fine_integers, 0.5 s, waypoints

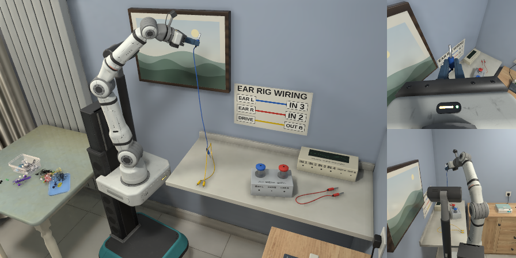R 356 247 714, 53 74 -42, 81 -58 0, 13. Base. Camera 1162 -927 1144, -50 69 -53, 83 56 -6
35610,24669,71382,-20434,-10559,-13059,1277,0,0,0

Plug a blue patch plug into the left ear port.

29663,22778,71648,-20443,-10592,-13018,0,1,0,0
